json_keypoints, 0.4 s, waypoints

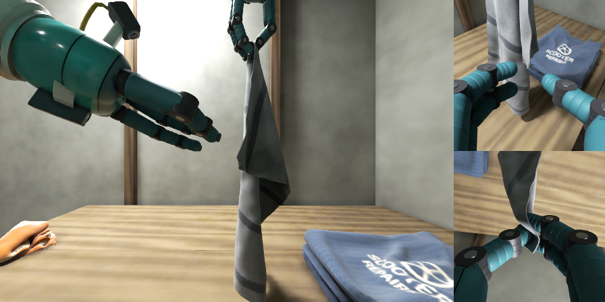R 498 -47 1316, 24 4 -97, -20 98 -1, 0, tips 0 -5 146, 12 1 147, -12 4 147. L 393 34 1137, 53 -75 -39, -81 -58 2, 23, tips 0 21 145, 12 -20 147, -12 -19 147. Base. Head 0 0. Camera 199 0 1116, 100 0 0, 0 -100 0
{"right": {"points": [469.8, -51.5, 1432.7, 500.1, -56.3, 1316.2, 496.0, -36.8, 1316.1], "thumb": [0.0, -5.1, 145.6], "index": [11.5, 1.4, 147.2], "middle": [-11.5, 4.2, 146.9]}, "left": {"points": [329.2, 124.7, 1183.3, 375.2, 21.7, 1136.9, 410.5, 46.9, 1136.1], "thumb": [0.0, 21.0, 145.5], "index": [11.5, -19.7, 146.8], "middle": [-11.5, -19.2, 147.0]}, "base": [0.0, 0.0, 0.000], "head": [-0.001, 0.001]}

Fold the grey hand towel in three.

{"right": {"points": [468.5, -51.7, 1433.8, 499.1, -56.4, 1317.4, 495.0, -36.8, 1317.2], "thumb": [0.0, 8.7, 138.6], "index": [11.5, -9.8, 141.2], "middle": [-11.5, -7.3, 141.5]}, "left": {"points": [325.9, 99.1, 1192.2, 374.5, 1.2, 1138.2, 408.6, 28.1, 1137.5], "thumb": [0.0, 20.7, 145.5], "index": [11.5, -18.9, 146.7], "middle": [-11.5, -19.3, 147.0]}, "base": [0.0, 0.1, 0.000], "head": [-0.003, 0.002]}
